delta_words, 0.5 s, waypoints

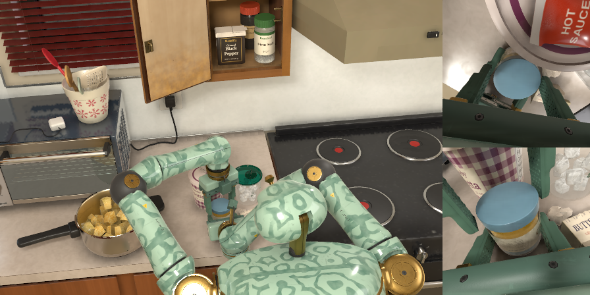R -49 1152 1229, -19 38 91, 98 0 20, 60. L -50 1104 1229, 0 100 0, 85 0 53, 70. Camera 1175, -3 59 81, 100 4 0

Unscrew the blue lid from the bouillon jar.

R down 1 away 1 tipaway 0 close 9 L right 0 cw 44
